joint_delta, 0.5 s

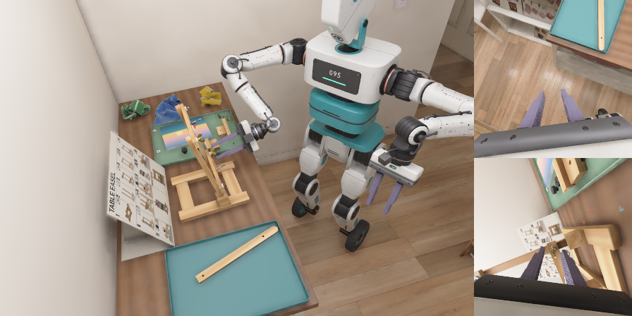R joints 93 30 -129 115 12 -104 -108, 572 -263 126, 85 -47 -22, 8 54 -84, 43. L joints 117 70 -104 103 94 -86 30, 490 381 210, 26 -1 -97, -4 -100 0, 42. Torso joints 380. Base. Camera 1194 553 1042, -48 -54 -69, -69 72 -9

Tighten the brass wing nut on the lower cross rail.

R564445421496575523246500 L499501499501500500500500 B500500500
